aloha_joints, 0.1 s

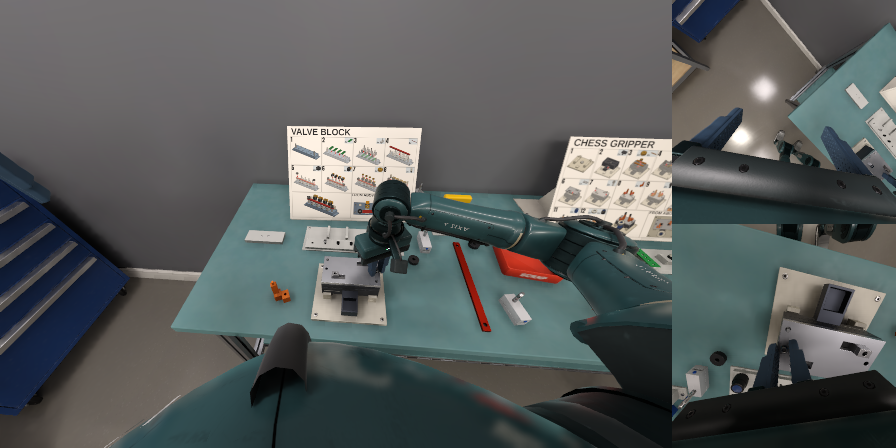R joints 58 44 -70 115 -112 96 55, 393 -164 936, 0 0 -100, -19 98 0, 15. L joints -3 119 17 111 -69 81 -133, 403 400 1210, 24 8 -97, 34 -94 0, 110. Torso joints 465. Base. Head -10 45. Camera 109 -14 1395, 70 -12 -71, -17 -98 0
[-0.044, 2.069, 0.289, 1.932, -1.209, 1.415, -2.330, 1.00, 1.007, 0.760, -1.224, 2.003, -1.960, 1.683, 0.955, 0.14, 0.465, 0.000, 0.000, 0.000, -0.176, 0.785]

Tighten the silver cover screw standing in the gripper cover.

[-0.044, 2.069, 0.289, 1.932, -1.209, 1.415, -2.329, 1.00, 1.052, 0.772, -1.276, 2.005, -1.937, 1.650, 0.445, 0.14, 0.465, 0.000, 0.000, 0.000, -0.175, 0.785]
